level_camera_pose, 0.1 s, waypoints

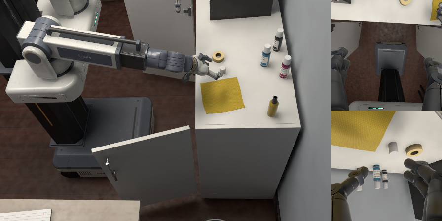R 65 1111 923, 57 71 42, -55 -6 83, 61, tips 0 -40 146, 12 37 147, -12 37 147. L -54 921 1143, 0 100 0, -5 0 -100, 126, tips 0 75 145, 12 -74 147, -12 -74 147. Camera 2014, -9 83 55, 99 11 0
R516778481557571542445494583061t500500500i500500500m500500500 L487730536500600500495500400126t500500500i500500500m500500500

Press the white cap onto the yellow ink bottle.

R517779485560566545442497581059i500501500m500501500
